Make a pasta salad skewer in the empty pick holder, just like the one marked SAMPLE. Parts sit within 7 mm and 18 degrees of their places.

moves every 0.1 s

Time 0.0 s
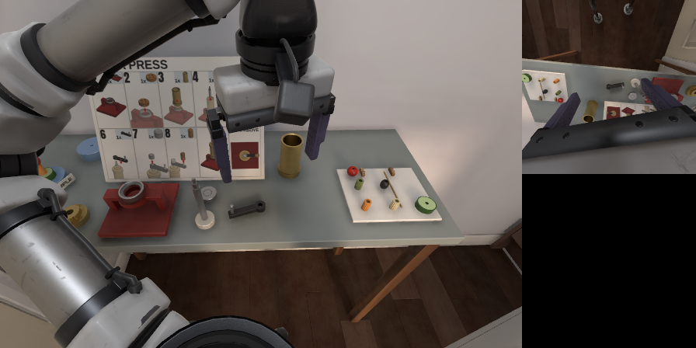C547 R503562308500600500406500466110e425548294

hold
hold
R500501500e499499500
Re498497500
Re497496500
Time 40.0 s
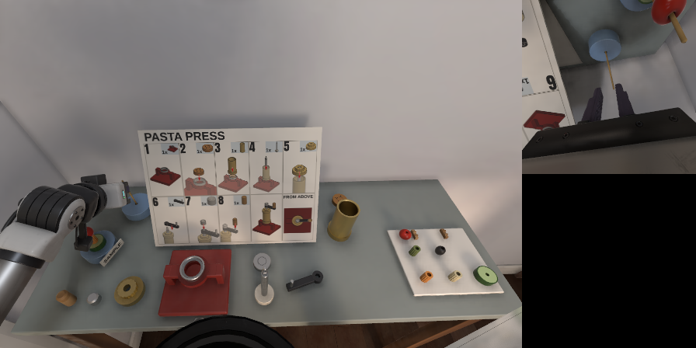C547 R413622348488567573401500484024e410600216

R501498500
hold
hold
R503496498499500500500
R507491496497499500503
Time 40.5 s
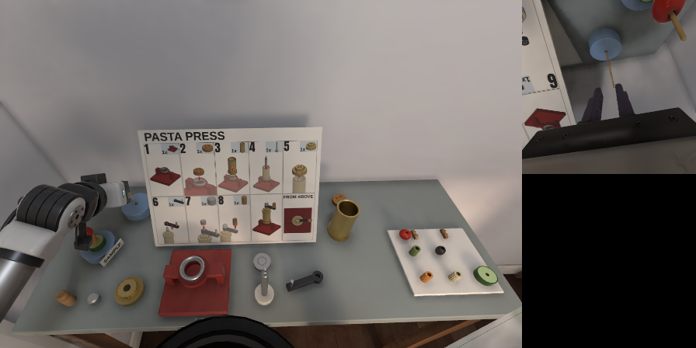C547 R414621347488567573401500484024e410599216

R512482492495497499500
R517474490493494499507
R524469487491492498500
R530468487489491497500
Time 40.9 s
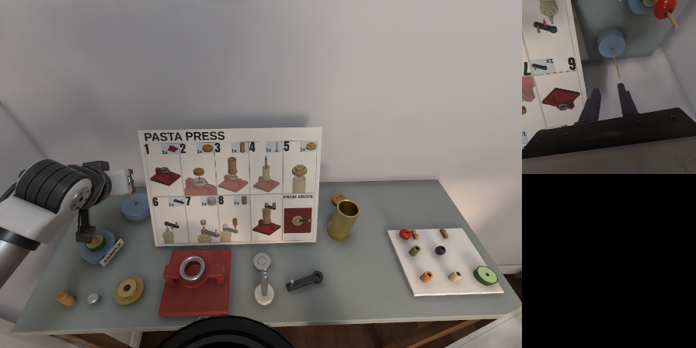C547 R420613344485573567402500478031e407587220

R535473488488489496500
R538479491488487496504
R540484493488486495500
R541487495489485495500
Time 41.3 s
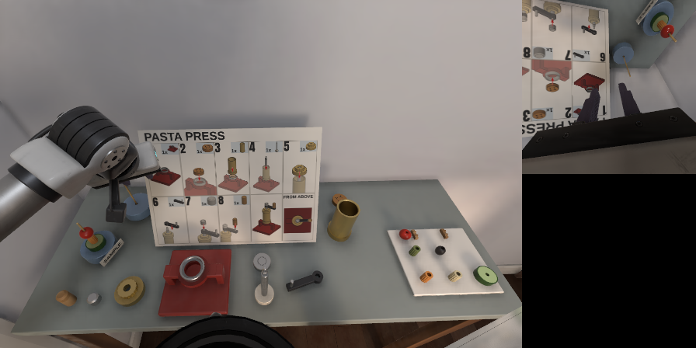C547 R437601339478585548409500459035e405568234

R542489496490485495500e503469548
R542490497491485494504e507472548
R541492498491485493500
R541493498492484493500
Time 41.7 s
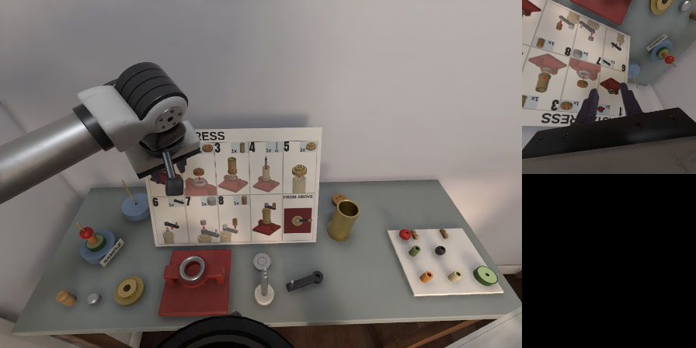C547 R455597337477593530421500439039e408555254

R541494498492484493500
R541494498493484493500
R542494498494484493500
R543495498494484492504
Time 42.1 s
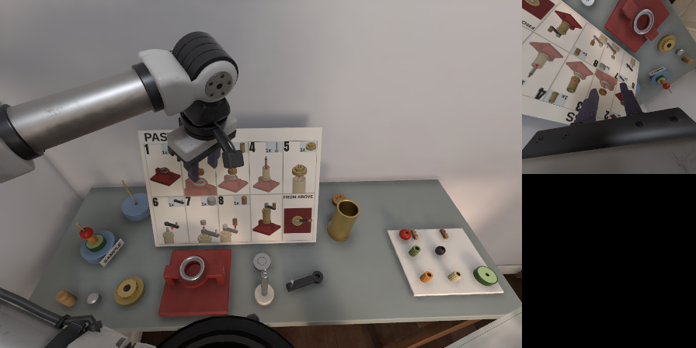C547 R473594336481597515438500422039e414546271

R543496499494484492500
R544498499495484492505
R546498498496484491500e515506534
R547498497497484491500e514510534
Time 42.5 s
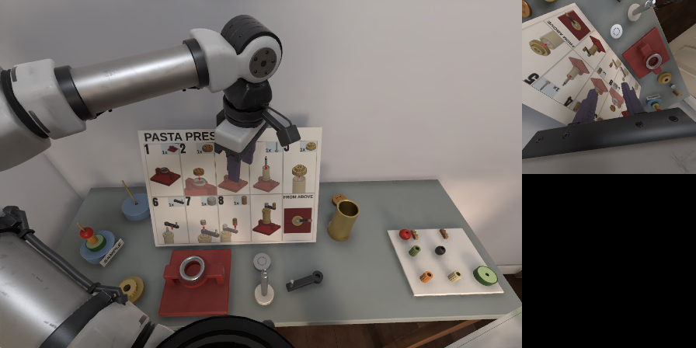C547 R492593335491599504459500409044e422543285

R547500496497484491500e516505529
R548501494498484491504e516510530
R548502493498485491500e516512529
R548503494498485492500e517505525
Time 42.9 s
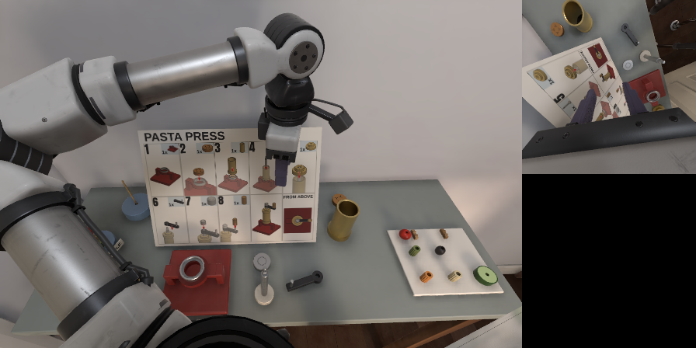C547 R513593333503600500481500402048e429546298

R548505495499485492500e520511528
R549507495500485492504e521511527
R548509494500486492500e522503522
R547509493501486492500e523496517
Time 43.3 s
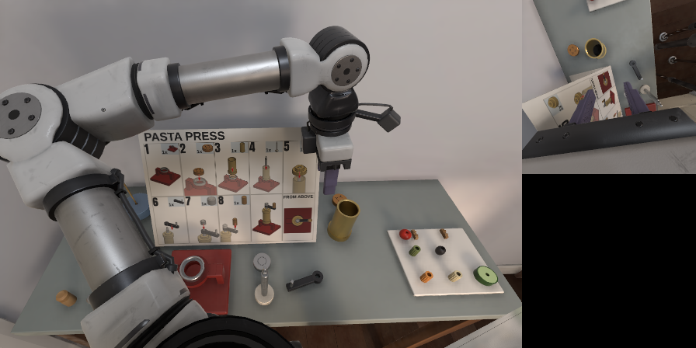C547 R534596331514599500503500400052e439549309

R547510493501486493500e525497518
R547510493501486493504e528508523
R547511493502486493500e529509523
R546512491502487493500
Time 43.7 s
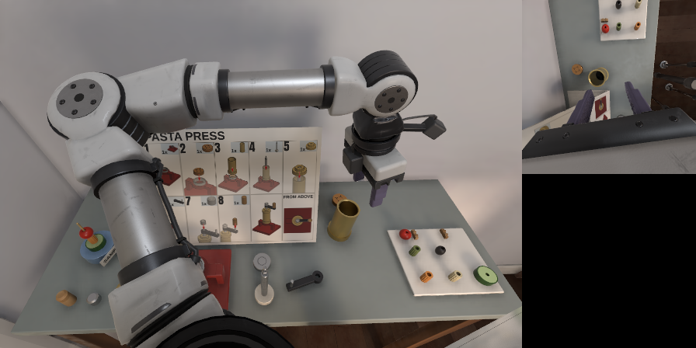C547 R552600328522597505522500402056e451550318

R546513490502487494500
R546513491503487494500e538506519
R546513492503487494500e541510519
R546515492503487495503e544503515
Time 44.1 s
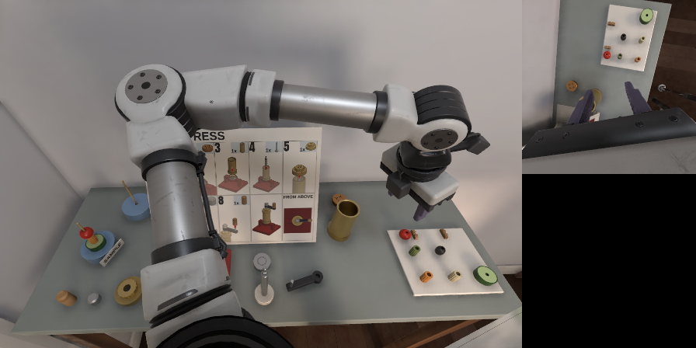C547 R575606323529595514543500410056e468551326

R546515491503487495500
R545516490503487495500
R543518491503488496500
R542520491503488496500
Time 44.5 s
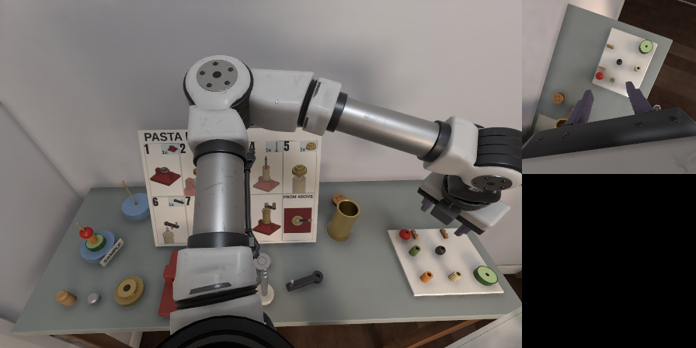C547 R594613319532592523559500419059e489550330

R542522490504488496500
R541524490504488496500
R540526491503489497500
R539528492503490497500
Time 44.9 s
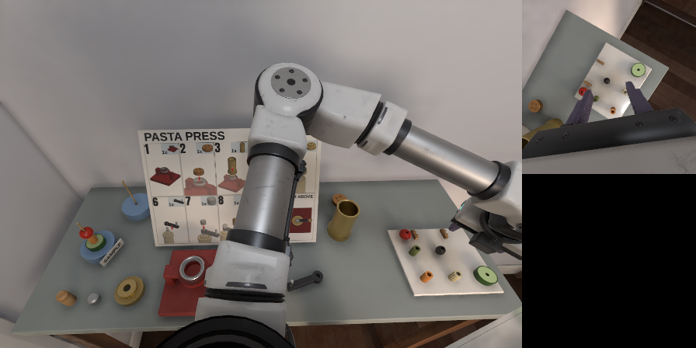C547 R612624315531589533572500431059e512553329

R537530491503490498500
R535530490503490498500
R532527490503492498500
R526523491502494499500
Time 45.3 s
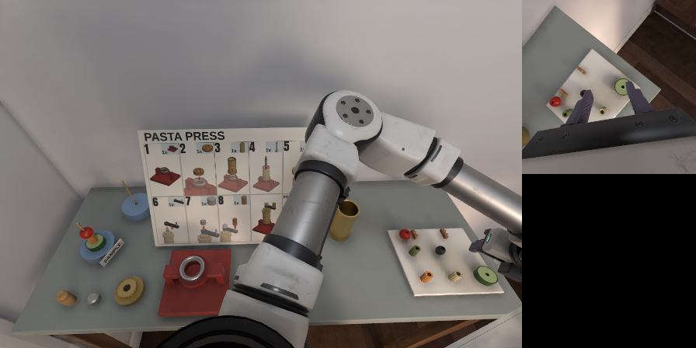C547 R628636310529587540581500442059e532561324

R517517494501495499500
R511511496501497499500
R505505499
hold
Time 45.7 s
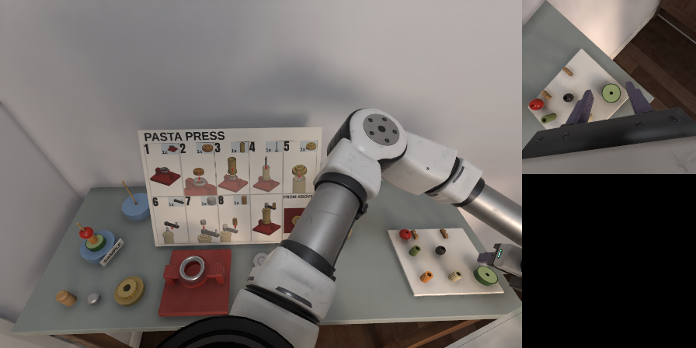C547 R633641308527586543584500446059e539565321

hold
R500500500
hold
R500502500
R499505500
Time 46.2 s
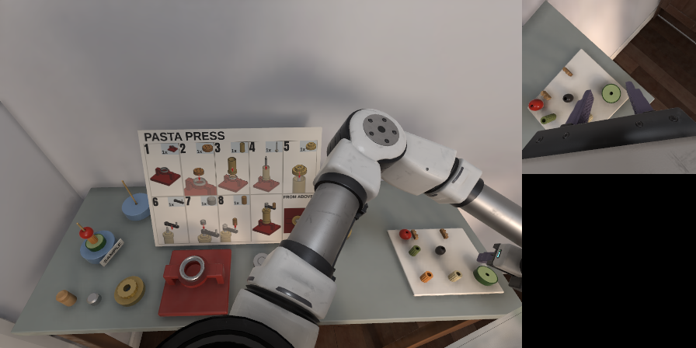C547 R633642308528586543584500446059e539566321

R499509500
R499512500
R499514500
R499514500
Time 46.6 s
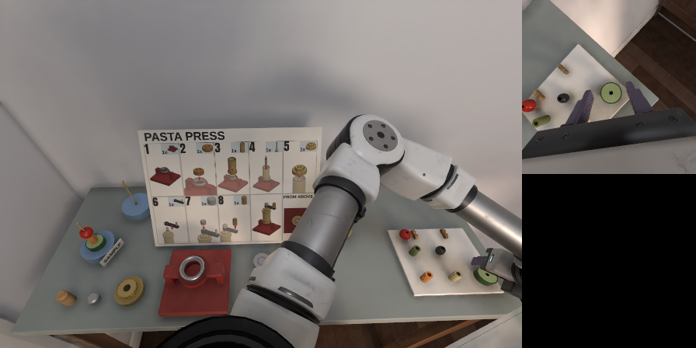C547 R633647308528586543584500446059e539568322

R500514500
R500514499
R500510499
R500506500
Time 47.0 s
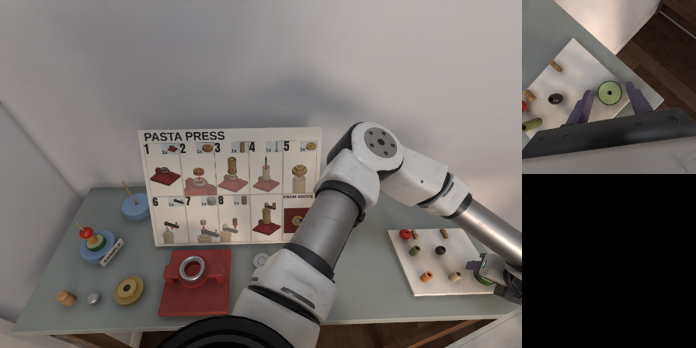C547 R633652308528586543584500446059e540571322

R500503500
hold
hold
R500500500500500500497
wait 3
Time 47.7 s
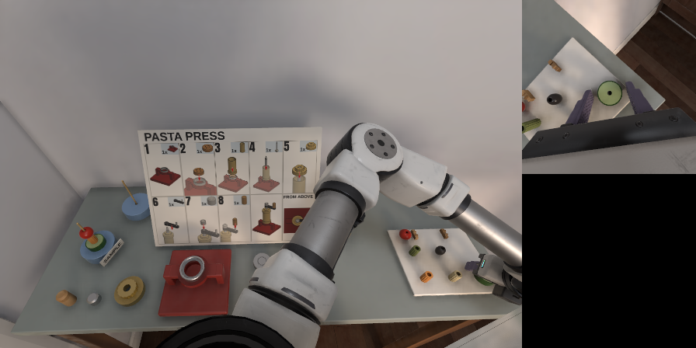C547 R633653308528586543584500446056e540572322

R500500500500500500497
hold
R500500500500500500497
hold
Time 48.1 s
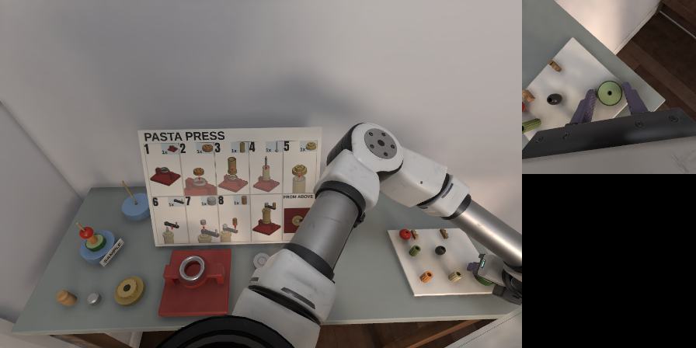C547 R633653308528586543584500446050e540572322

R500500500500500500497
hold
R500500500500500500497
hold
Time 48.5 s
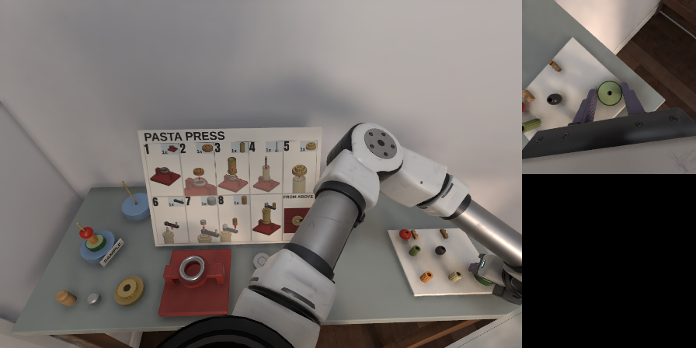C547 R633653308528586543584500446044e540572322

R500500499500500500497
hold
R500500500500500500497
hold
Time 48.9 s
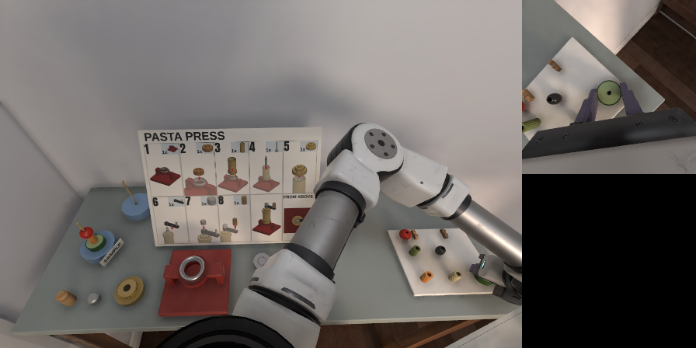C547 R633653308528586543584500446040e540572322

R500500500500500500497
R500500500
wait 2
R500495500
R500488500
R499479501
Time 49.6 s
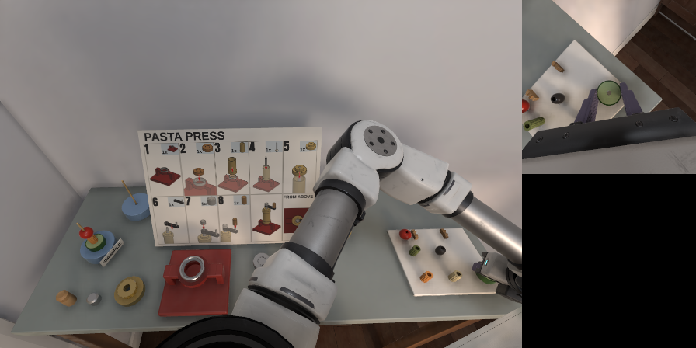C547 R633649308528586543584500445040e540571322

R497471503
R489464506
R481462509499499501500e477473507
R474463512
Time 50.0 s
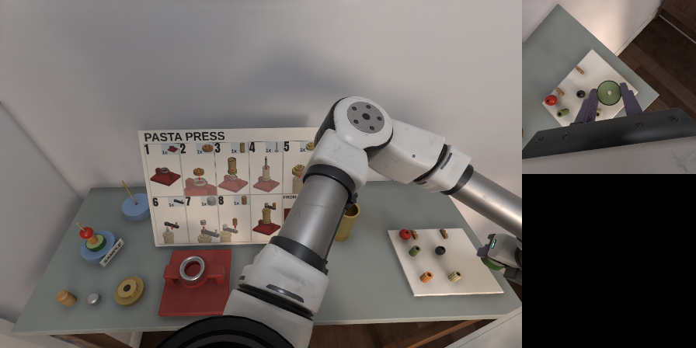C547 R627634311527587542584500446040e534562324

R469466514499499501500
R465470514499499501500
R463473513499499501500
R461476513498498501500e457492509
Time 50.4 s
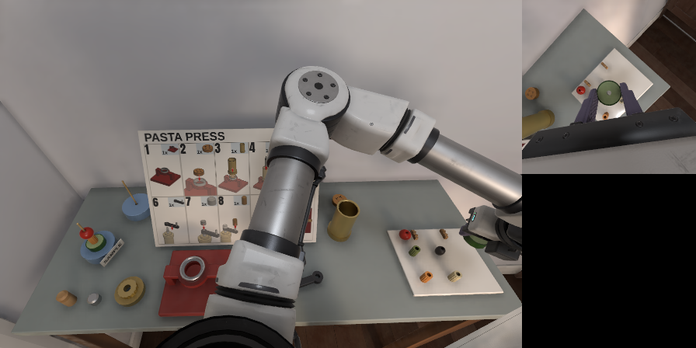C547 R614623316526587542585500447040e517553327

R460478513498498501500e456502510
R459478514499498501500e455500507
R457479513499498501500
R457482513499498502500
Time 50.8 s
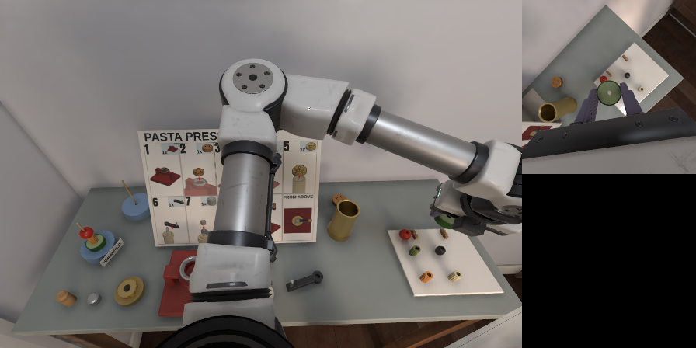C547 R593612322524588540586500449040e498551330

R457485512498499502500
R456487512498498501500
R455488511498498501500
R455488511499498501500
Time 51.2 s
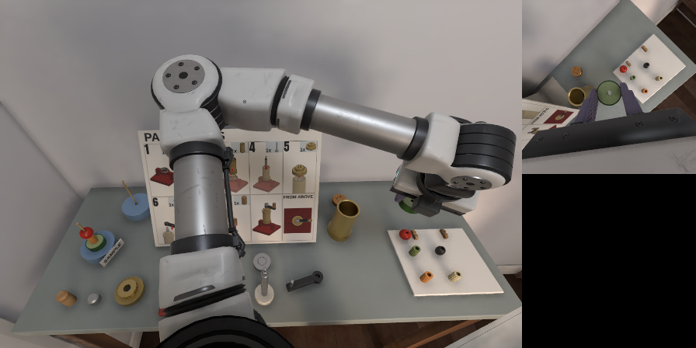C547 R577607326522590539587500451040e477549328

R455489511499497501500
R454490510498497501500
R454491510498498501500
R453491509498498501500
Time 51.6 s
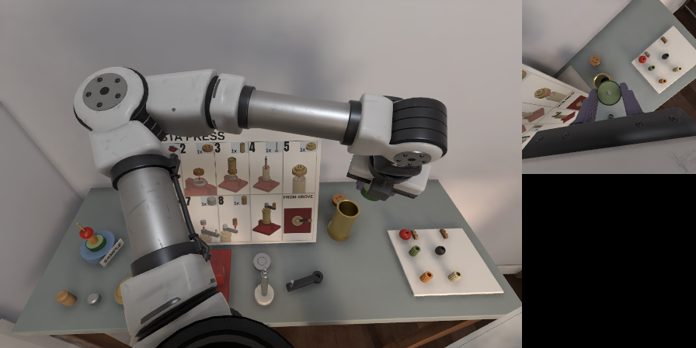C547 R554602331520591537589500454040e455550320

R453490508498497502500
R453490508499497502500
R453491508499497501500e459512472
R453493507499497501500e461515471
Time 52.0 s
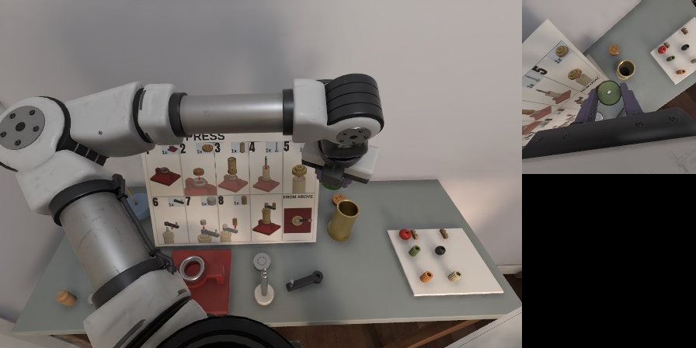C547 R534597334517592536591500458040e436553309

R454494507499497501500
R454494506499497501500e467506464
R453494505498497501500e468504460
R453495505499497500500e471511461
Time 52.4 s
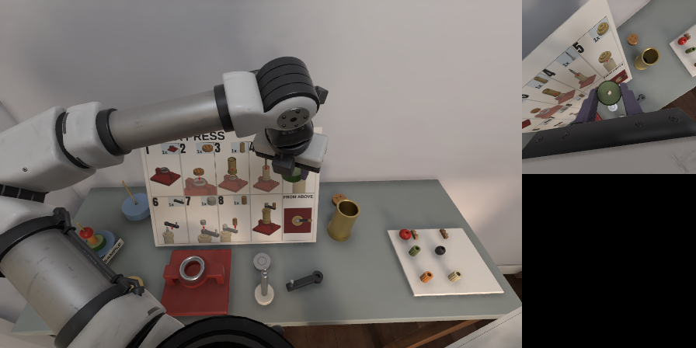C547 R513595337515592535593500462040e421557294

R452497506499497500500
R451499506499497501500
R451499505500497501500
R452500504500497500500
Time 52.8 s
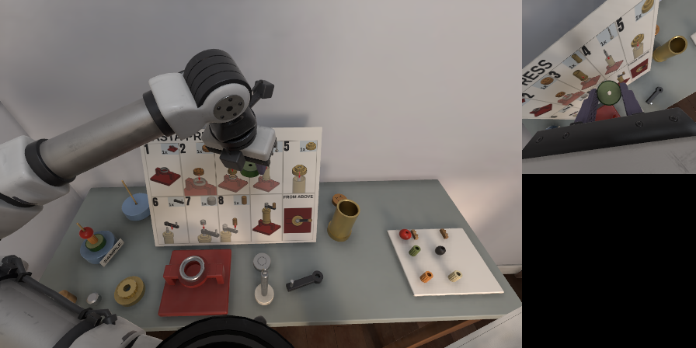C547 R495594339513593535594500465040e411565277

R453502503501497500500
R453503502501497500500
R453503501501496500500
R454505501502496500500
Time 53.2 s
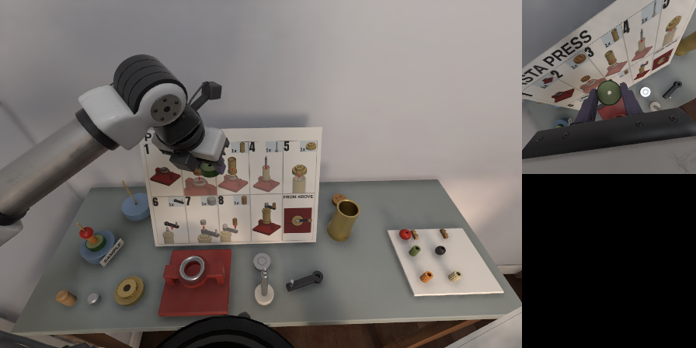C547 R472595340512592538596500471040e405573261

R454506501502497500500
R454507502502497500500e496521471
R454507502502497500500e498521473
R455508502502497500500
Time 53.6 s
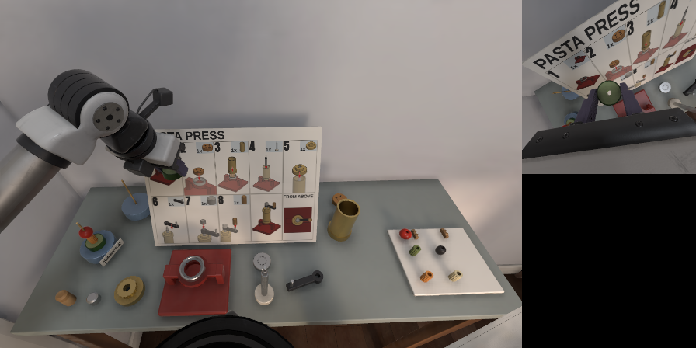C547 R455598341511591540597500474040e403582247

R454508501503496500500
R453510501503496500500
R453512502503496499500
R454514505503496499500
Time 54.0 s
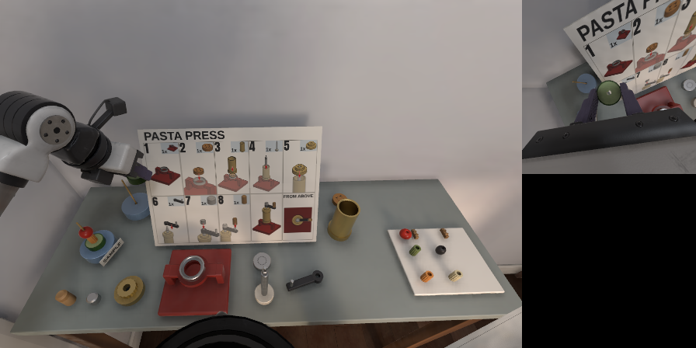C547 R432603342510589545598499480040e404589237

R457517507503497500500
R462522510502497500500
R467525513502497500500
R474525515502497500500
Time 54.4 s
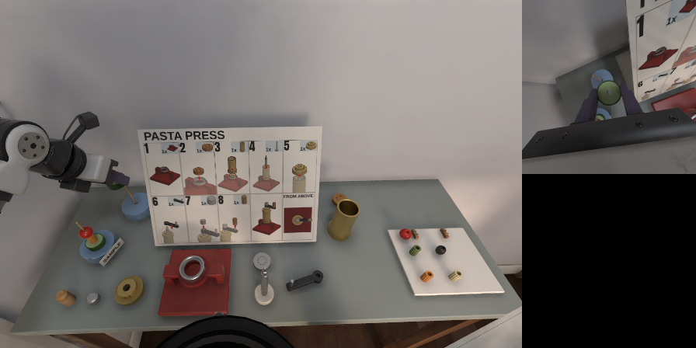C547 R416612346508587549599499484040e405596235

R480523514502498501500
R486517511
R491510507501499500500
R496504504
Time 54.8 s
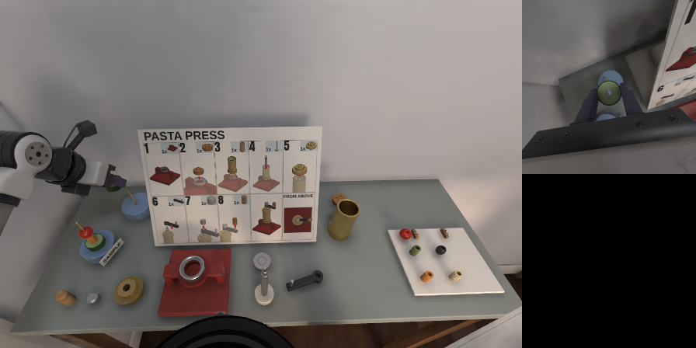C547 R411619350507586550599500486040e406600236

hold
R500500500
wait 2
R500500501
R499500503
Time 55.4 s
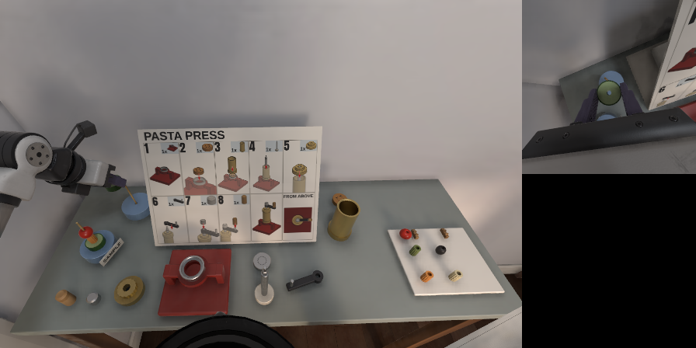C547 R410619351507586550599500486040e406600236

R499501507
R499501510
R499502511
R499503511
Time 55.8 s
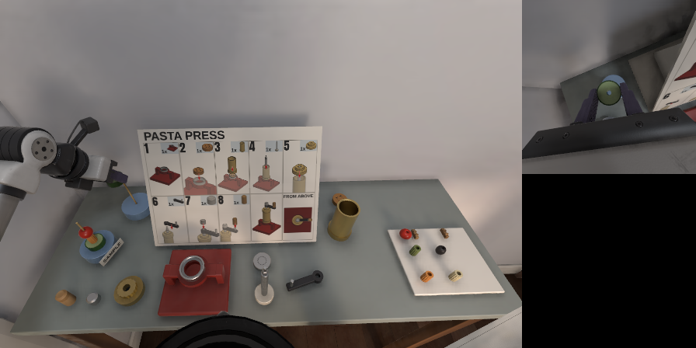C547 R410620355507586550599500486040e406600240

R500504510
R500505509
R499505506
R499503503
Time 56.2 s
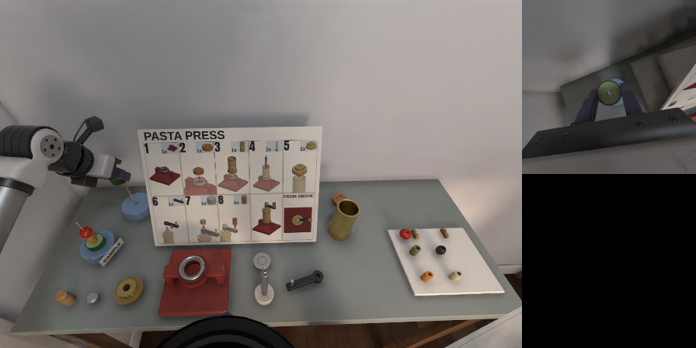C547 R410622358507586550599500486040e406600243

hold
R500501500
hold
R500500500
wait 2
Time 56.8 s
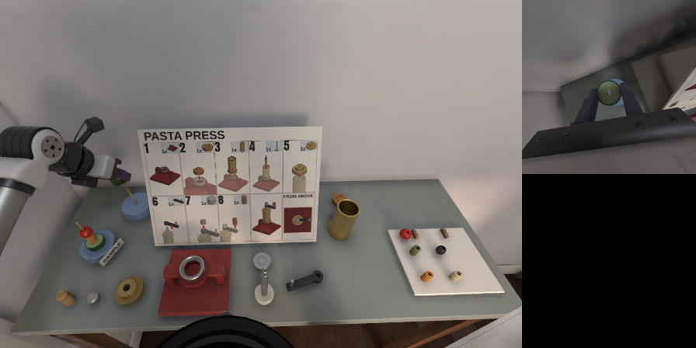C547 R410622358507586550599500486040e406600243

R500500501
R501500501
hold
R501500500
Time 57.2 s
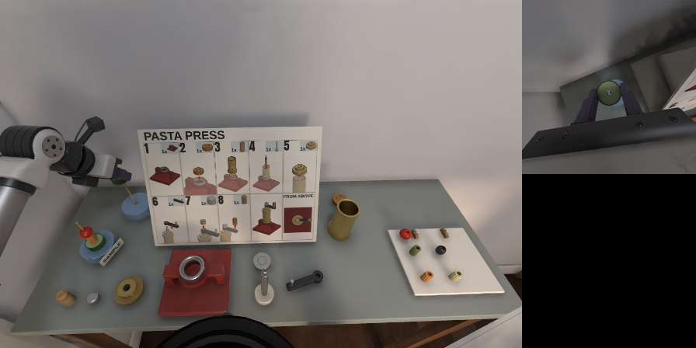C547 R410622359507586550599500486040e406600243

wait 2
R501500500
hold
R501501501
R501503500
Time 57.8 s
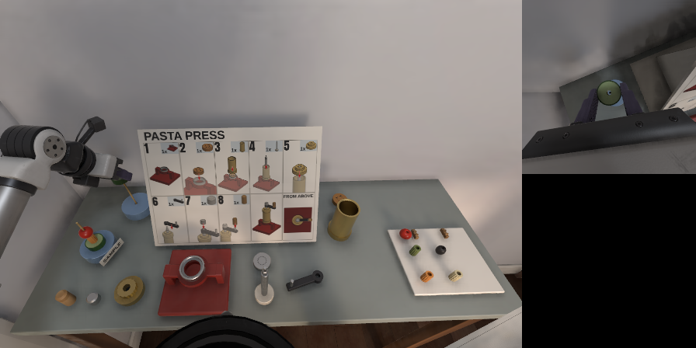C547 R410622359507586550599500486040e406600243

R500503500
R500503500
R500503500
R500503500
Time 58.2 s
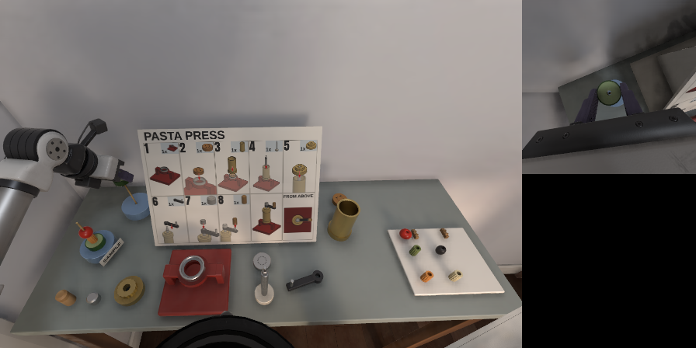C547 R410624359507586550599500486040e406601243

R500502501
R500502501
R500503500
R500503499
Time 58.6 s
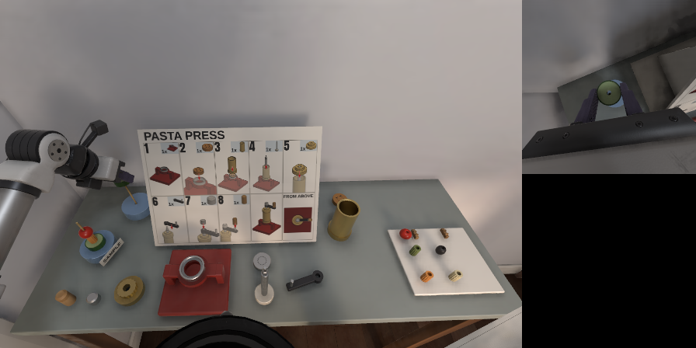C547 R410625359507586550599500486040e406602243

hold
R500501500
hold
hold
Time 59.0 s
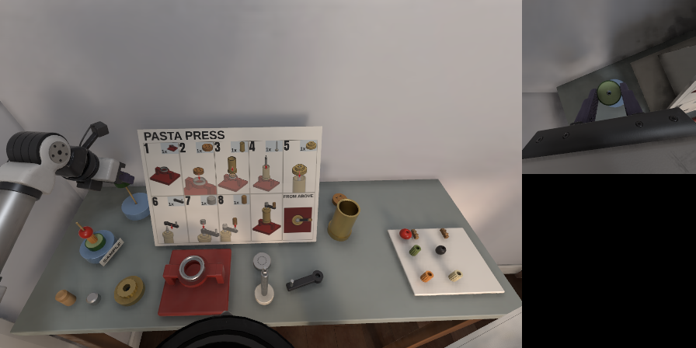C547 R410625359507586550599500486040e406602243

hold
R500501500
R500502500
R500504500
R500505500
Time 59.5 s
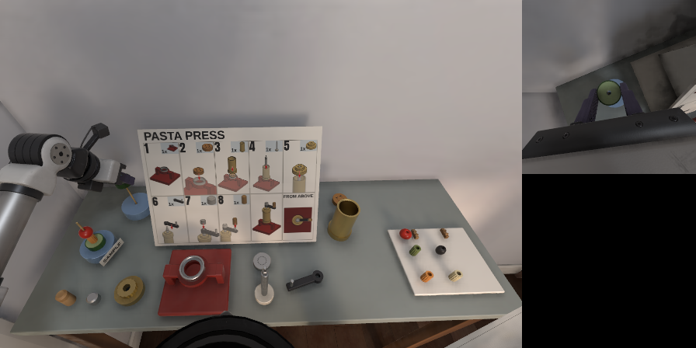C547 R410626359507586550599500486040e406602243

R500507500
R500508500
R500510500
R500511499e503508499
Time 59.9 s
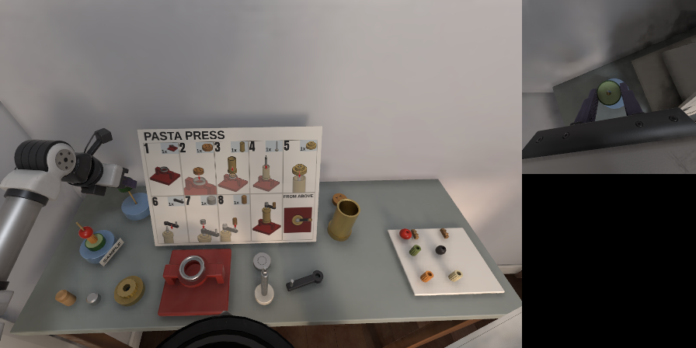C547 R410630359507586550599500486040e407604242

R501512499e504510499
R501512499
R500512499
R500511499
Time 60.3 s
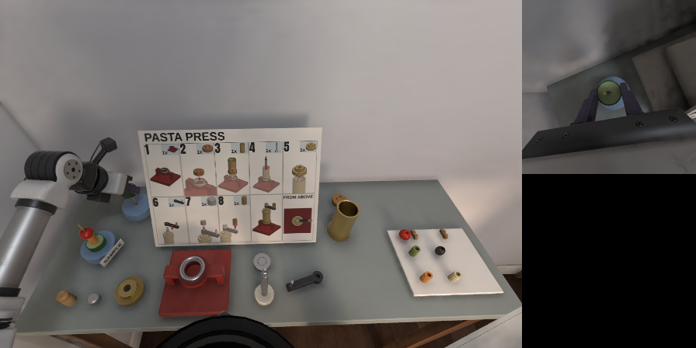C547 R411636358507586550599500486040e408609242

R500511499
R500511499
R500511499
R500511500
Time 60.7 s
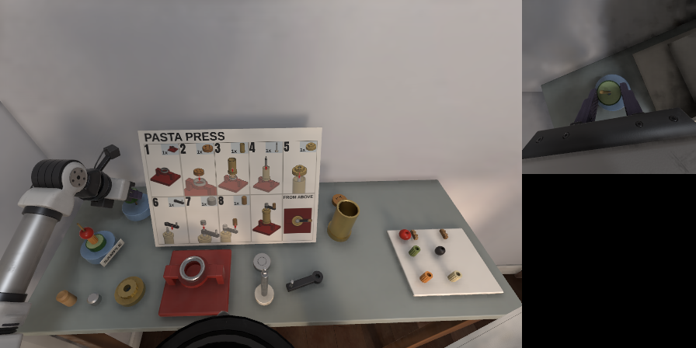C547 R411641358507586550599500486040e409611241

R500511500
R500511500
R500510500
R500509501
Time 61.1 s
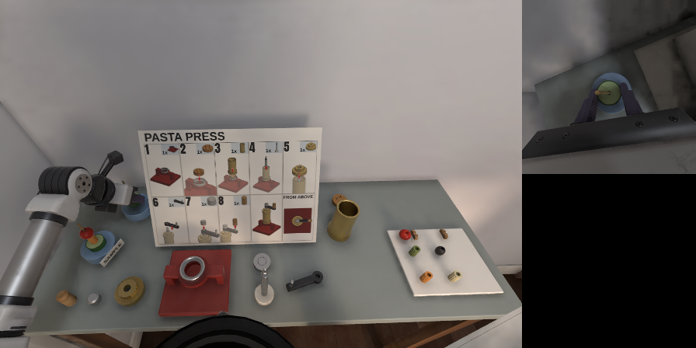C547 R411645358507586550599500486040e410614240

R500508500
R501507499
R500504499
R500502500
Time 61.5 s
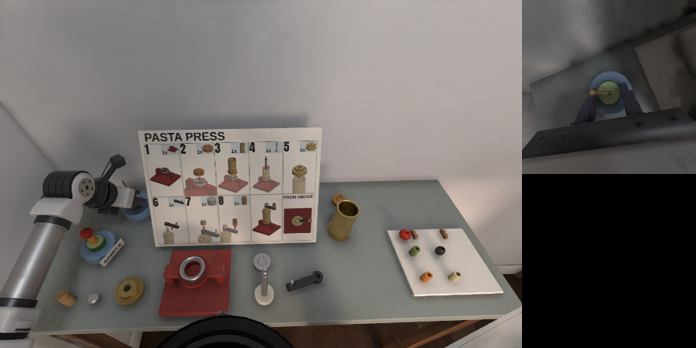C547 R411648358507586550599500486040e410615240

R500502500
hold
hold
R500502500500500500512
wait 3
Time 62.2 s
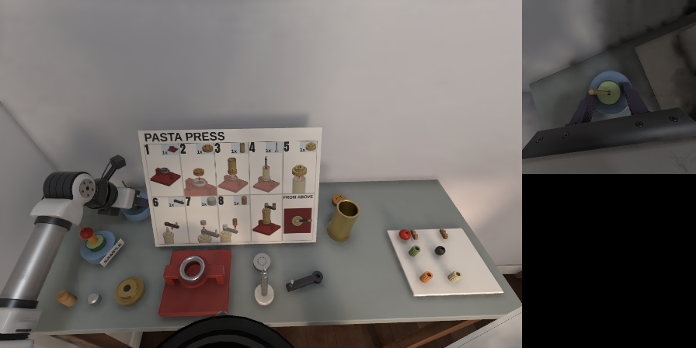C547 R411648358507586550599500486050e411615240

hold
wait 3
R500495500
R500488499
R500477498
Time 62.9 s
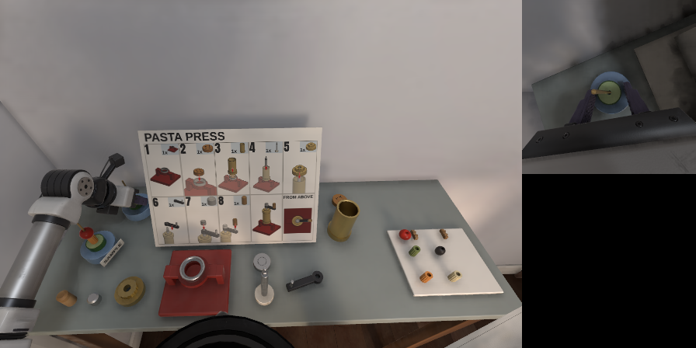C547 R411646358507586551599500486052e410614240

R500469496
R500461493
R500456490
R502453488
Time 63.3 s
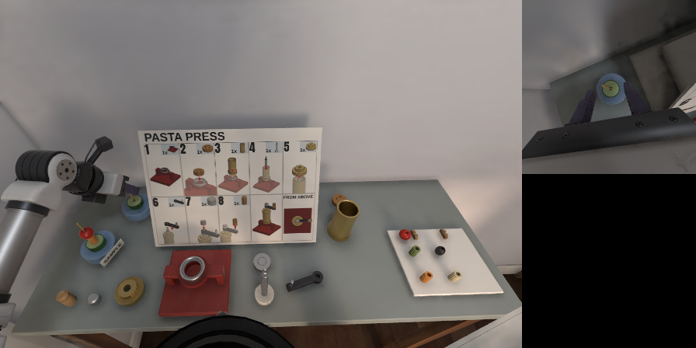C547 R411630355507586551599500486052e407606239

R504454487500501500497
R510456485499502500500e495479496
R517460483499502500500e497483497
R528468483498502500500e497483495
